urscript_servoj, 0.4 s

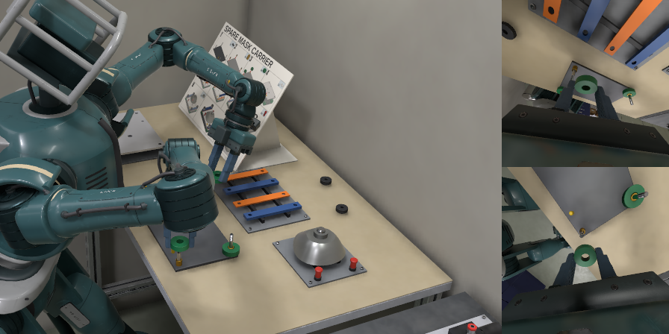R joints 111 16 -103 124 -77 73 4, 284 -8 93, 0 0 -100, 98 17 0, 37. L joints 110 72 -110 116 -60 86 -92, 331 262 103, -29 -31 -91, 72 -69 1, 38. Torso joints 353. Base. Camera 462 -1233 1002, -3 86 -50, 100 7 6
servoj([1.9369, 0.2707, -1.7938, 2.1633, -1.3393, 1.2784, 0.0750]) # right
rq_move(168) # right
servoj([1.9169, 1.2518, -1.9236, 2.0314, -1.0487, 1.5074, -1.6119]) # left
rq_move(166) # left
set_torso([0.353])
set_base([0.000, 0.000, 0.0000])

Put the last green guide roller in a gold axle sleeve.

servoj([1.9376, 0.2713, -1.7938, 2.1629, -1.3396, 1.2790, 0.0741]) # right
rq_move(255) # right
servoj([1.8805, 1.2217, -1.9133, 2.0586, -1.0744, 1.5797, -1.7975]) # left
rq_move(254) # left
set_base([0.000, 0.000, 0.0001])
